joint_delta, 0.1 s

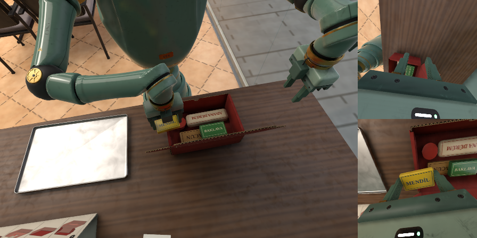R joints 73 26 -81 102 108 -115 113, 434 -82 926, 0 0 -100, 2 100 0, 79. L joints 77 42 -58 88 131 -142 -3, 521 285 1041, -4 1 -100, 99 -14 -4, 43. Torso joints 356. Base. Camera 750 -112 1482, -49 11 -86, 31 95 -5

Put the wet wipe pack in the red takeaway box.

R508443489445488510535498 B500500500
